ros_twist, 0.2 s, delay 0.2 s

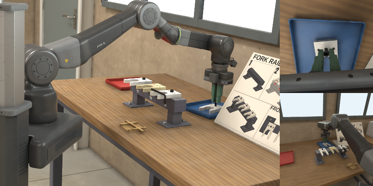R 598 -529 46, 0 0 -100, -45 -89 0, 12. Base. Camera -1254 -716 529, 93 26 -25, 28 -96 6

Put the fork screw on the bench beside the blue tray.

twist: {linear: {x: -0.001, y: 0.003, z: -0.024}, angular: {x: 0.00, y: 0.00, z: 0.00}}
gripper: {position: 0.000}
cmd_vel: {linear: {x: 0.000, y: 0.000}, angular: {z: 0.00}}
